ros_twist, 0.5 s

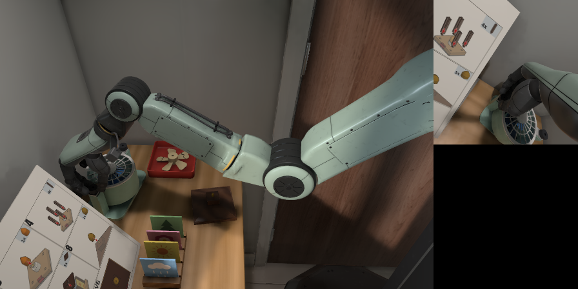R 778 -83 864, 0 1 -100, 100 -3 0, 14, tips 19 39 148, 30 72 150, 9 72 150, -13 50 70. Base. Camera 466 412 1426, 3 -76 -65, -100 -4 0

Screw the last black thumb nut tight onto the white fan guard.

twist: {linear: {x: -0.001, y: 0.002, z: 0.001}, angular: {x: 0.02, y: 0.00, z: -0.88}}
gripper: {position: 0.001}
thumb: {thumb_x: 0.000, thumb_y: 0.000, thumb_z: 0.000}
index: {index_x: 0.000, index_y: 0.000, index_z: 0.000}
middle: {middle_x: 0.000, middle_y: 0.000, middle_z: 0.000}
ring: {ring_x: 0.000, ring_y: 0.000, ring_z: 0.000}
cmd_vel: {linear: {x: 0.000, y: 0.000}, angular: {z: 0.000}}
